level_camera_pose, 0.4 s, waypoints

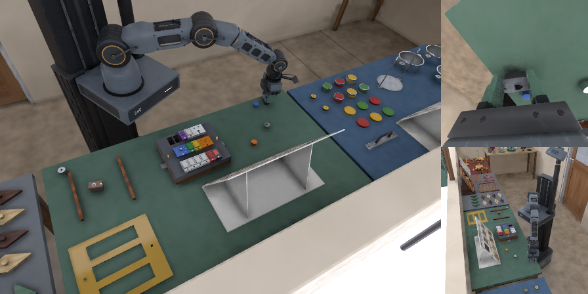R 278 881 1019, 1 100 1, 24 1 -97, 44. Base. Camera 919, 5 78 63, 100 -6 0
R569720505501600501524501403044 B500500500

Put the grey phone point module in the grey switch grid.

R566709503501600501516501401036
